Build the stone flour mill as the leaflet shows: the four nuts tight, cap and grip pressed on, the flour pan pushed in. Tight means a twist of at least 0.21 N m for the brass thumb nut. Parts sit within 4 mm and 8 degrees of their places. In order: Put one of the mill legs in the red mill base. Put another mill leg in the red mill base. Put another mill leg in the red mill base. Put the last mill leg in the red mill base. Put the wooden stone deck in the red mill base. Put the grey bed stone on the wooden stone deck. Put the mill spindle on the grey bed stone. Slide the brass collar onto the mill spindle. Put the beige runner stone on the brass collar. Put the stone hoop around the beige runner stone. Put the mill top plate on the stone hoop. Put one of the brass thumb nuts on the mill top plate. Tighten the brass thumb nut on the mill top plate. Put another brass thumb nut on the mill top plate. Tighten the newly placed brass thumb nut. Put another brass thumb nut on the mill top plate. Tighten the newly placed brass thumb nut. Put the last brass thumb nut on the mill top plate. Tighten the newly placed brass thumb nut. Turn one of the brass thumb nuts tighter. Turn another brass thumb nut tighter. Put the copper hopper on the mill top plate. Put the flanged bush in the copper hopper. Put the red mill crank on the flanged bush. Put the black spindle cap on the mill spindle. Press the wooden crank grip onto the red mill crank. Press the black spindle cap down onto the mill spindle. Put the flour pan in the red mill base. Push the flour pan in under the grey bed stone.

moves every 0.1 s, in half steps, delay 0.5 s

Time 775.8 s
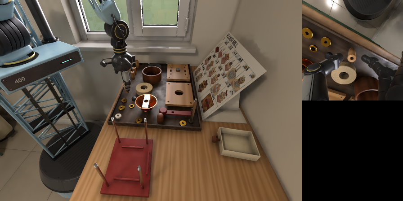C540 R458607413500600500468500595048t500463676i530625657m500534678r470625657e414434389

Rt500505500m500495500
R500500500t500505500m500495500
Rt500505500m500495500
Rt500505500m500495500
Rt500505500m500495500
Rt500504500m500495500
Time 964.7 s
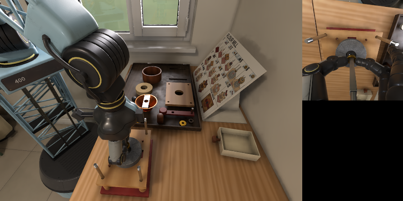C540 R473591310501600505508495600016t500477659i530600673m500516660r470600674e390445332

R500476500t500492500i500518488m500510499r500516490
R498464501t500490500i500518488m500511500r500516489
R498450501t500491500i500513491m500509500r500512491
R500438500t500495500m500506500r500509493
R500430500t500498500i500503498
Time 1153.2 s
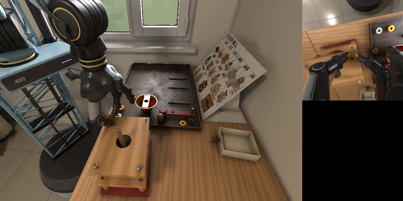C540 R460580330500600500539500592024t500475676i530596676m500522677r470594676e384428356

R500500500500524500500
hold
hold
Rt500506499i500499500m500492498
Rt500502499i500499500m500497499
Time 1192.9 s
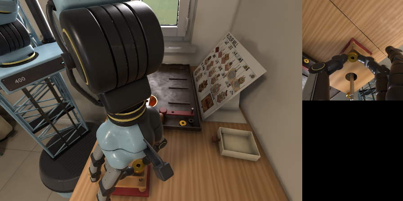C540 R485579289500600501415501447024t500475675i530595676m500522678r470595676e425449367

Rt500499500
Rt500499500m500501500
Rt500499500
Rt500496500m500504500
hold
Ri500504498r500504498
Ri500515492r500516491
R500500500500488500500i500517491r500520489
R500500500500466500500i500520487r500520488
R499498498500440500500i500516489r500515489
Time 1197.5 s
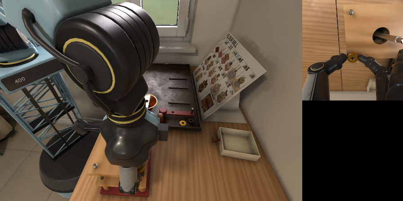C540 R485580289501600501514499599028t500473676i530621660m500524679r470625657e395450329

Ri500493505r500492506
Ri500495504r500492506
Ri500497502r500492506
Ri500499500r500492505
Rr500492505
Ri500497502r500492505
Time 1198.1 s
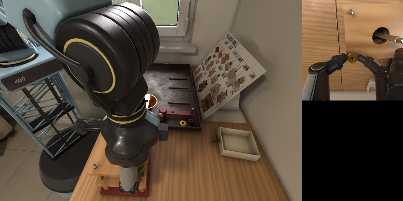C540 R485580289501600501514499599024t500474675i530614666m500522678r470619661e395450329

Ri500493504r500492505
Rr500492505
Ri500496502r500492504
R499498498500510500500i500497502
R499498498498528501500i500497501
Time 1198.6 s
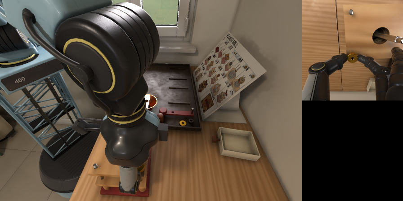C540 R485580289501600501514499599024t500475675i530608670m500522678r470607670e395450329

R500498500498544501500r500497501
R500498500500554500500
R500500500500558500500i500497501
R500500500501558502500i500496502
R500500500501558502500
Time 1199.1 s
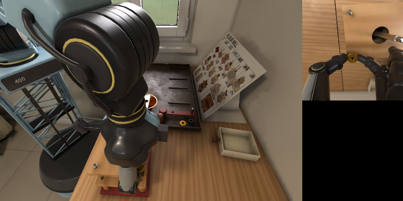C540 R485580289501600501518499598024t500475675i530601674m500523678r470596676e395450329

R500500500500560500500
R500498500498560501500
R500498500500558503500
R499500498501558502500
R499500498500558500500
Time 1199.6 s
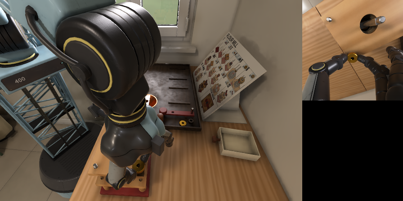C540 R485580289500600501562499578024t500475675i530596676m500522678r470594676e399448334

R499498498498558501500
R500500500500558503500
R498500501501558502500
R498500501500558500500
R498500501500558500500
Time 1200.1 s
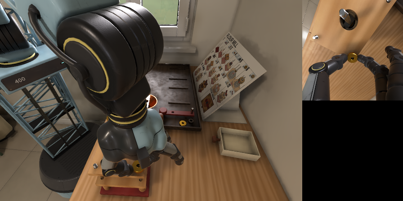C540 R485580289500600502593499536024t500475675i530595677m500522678r470594676e403447339

R498500501501558502500
R499500498501558502500
R500500500500558503500
R498498501498558501500
R498500501498556501500
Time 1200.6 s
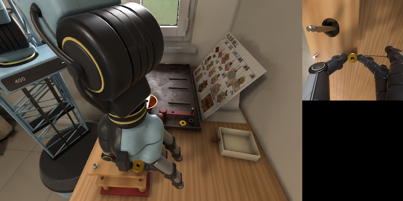C540 R485580289500600501599500484024t500474676i530595677m500522678r470594676e407446344

R498500501500556500500
R500500500501558502500
R500500500501558502500
R498500501501558502500
R500500503500558500500
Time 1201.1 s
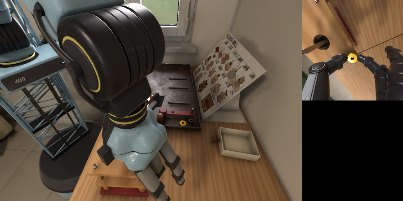C540 R485580289500600501577501436024t500474676i530595677m500522678r470594676e410446348

R498500501500558500500
R500498500501558502500
R501500502501558502500
R501500502500558503500
R500498503498558501500
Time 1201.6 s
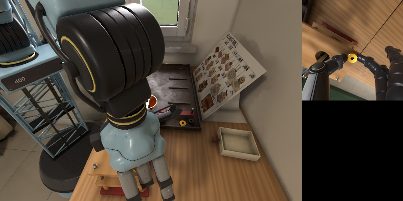C540 R485580289500600502535502406024t500474676i530595677m500522678r470594676e414446353

R501500502500558500500
R500500500500558500500
R500500500501558502500
R501500502501558502500
R501500502500558500500
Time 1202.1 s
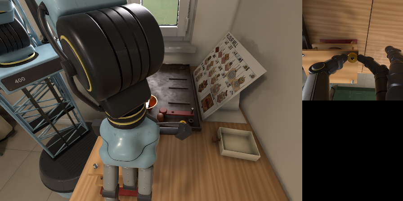C540 R485580289500600502483502401024t500474676i530595677m500522678r470594676e418447358

R501500502500556500500
R500500500500552500500
R500500500500540500500
R501500502500522500500
hold
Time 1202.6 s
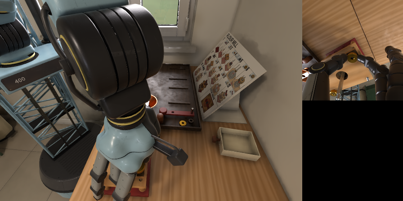C540 R485580289501600502436502423024t500474676i530595677m500522678r470594676e422448362

hold
R501498502497498503500m500490497
R501498502497494503500t500503499m500496499
R501500502497476503500t500499500m500501500
R500500500498454501500
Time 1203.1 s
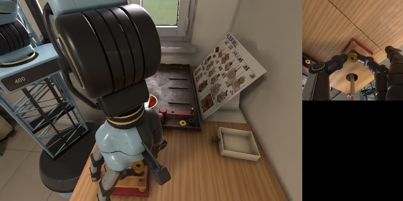C540 R485580289501600502414502450024t500474676i530595677m500522678r470594676e425449366

R500500500500428500500t500498500
R500500500502412499500m500500499
R499498498500404500500t500497500m500501499
R500498500500402500500t500495500i500507497m500505499r500507497
R500498503500402500500t500496500i500517491m500505500r500518490
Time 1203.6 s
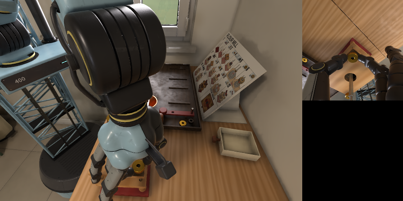C540 R486580289499600500420499440027t500474676i530595677m500524679r470594676e425449367

R497500500502402499500t500498500i500523486r500520489
R499500498502402499500i500519487r500519488
R499500498500404500500r500514490
R500500500500404500500i500508493r500510492
R500500500500402500500i500506495
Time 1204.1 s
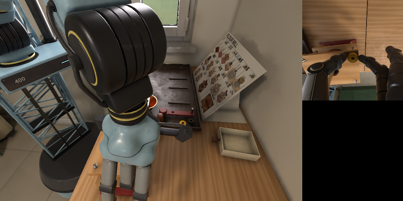C540 R486580289499600499487499401034t500470676i530598675m500527678r470597675e420447360

R499500498500402500500r500503497
R499500498500402500500
R500500500501404502500r500501499
R500500500501404502500r500503497
R500502500500404500500r500504496
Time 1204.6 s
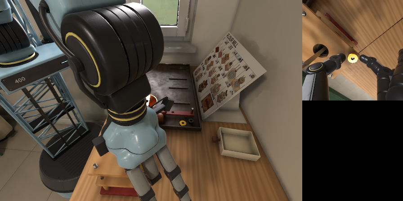C540 R485580289500600499568499427037t500469676i530621660m500529678r470622659e412445352

R500500500502402499500
R499500498502402499500
R499500498500404500500r500503497
R500500500500404500500
R501498502500402500500r500503497
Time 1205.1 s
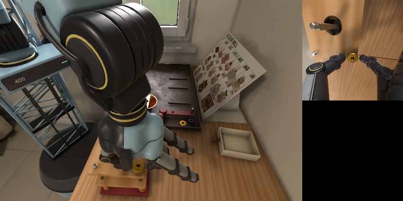C540 R485580289500600500600500506037t500469676i530625657m500529678r470622659e406446344

R500500500500408500500
R499502498500424500500
R500502500500448500500r500503497
R502500499500474500500
hold
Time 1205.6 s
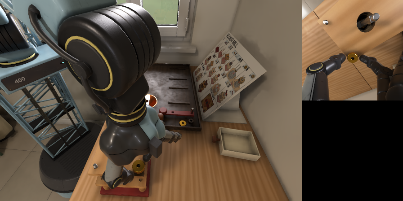C540 R485580289500600500559500581037t500469676i530625657m500529678r470621660e400448335

Rr500503497
hold
Rt500502500m500497500r500505495
Rt500505500m500495500
hold
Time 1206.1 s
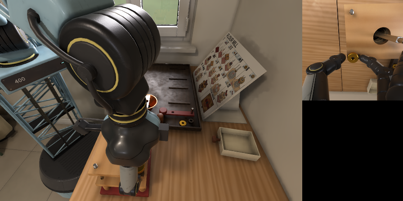C540 R485580289500600500513500599037t500469676i530625657m500529678r470620661e396450329

Rt500505500m500495500
Rt500505500m500499500
Rm500501500
Rt500501500m500496499
Rt500503498i500498502m500491497r500503497
Rt500506498i500493506m500486496r500499501
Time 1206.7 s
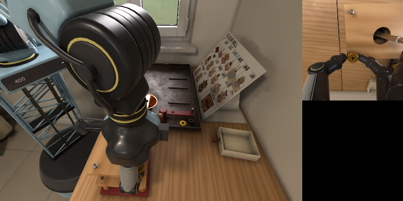C540 R485580289500600500513500599029t500473676i530625657m500525678r470619662e396450329

Ri500491508r500495504
Rt500507498i500491507r500494505
Ri500492506r500493505
Ri500493505
Ri500497502r500497502
hold
R500500500500506500500
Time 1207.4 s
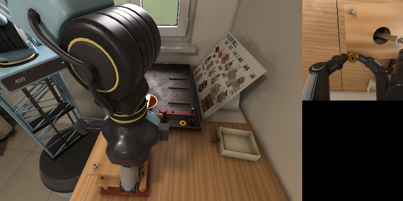C540 R485580289500600500513500599025t500475676i530619662m500524678r470616664e396450329

R500500500500524500500
R500500500500542500500
R500500500500552500500i500502498r500501499
R500500500500556500500
R500500500500558500500
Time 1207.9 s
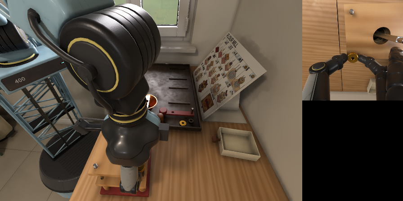C540 R485580289500600500513500599025t500475676i530606672m500524678r470607671e396450329

R498500501500560500500
R498500501500558500500
R500500500500558500500
R500498500500558500500
R500498500500558500500
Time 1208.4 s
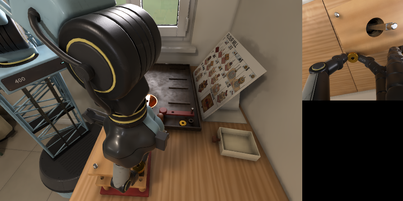C540 R485580289500600500547500588025t500475676i530603673m500523678r470604673e398449333

R500500500500558500500
R500500500500558500500
R500500500500558500500
R500500500500558500500
R500500500500558500500
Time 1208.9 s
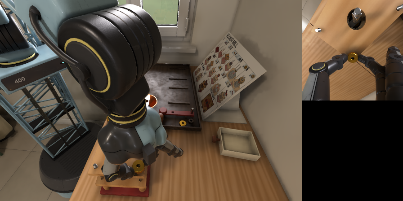C540 R485580289500600500585500552025t500475676i530602674m500523678r470602674e402447338

R500500500500558500500
R500498500500558500500
R500498500500558500500
R500500500500558500500
R500500500500558500500
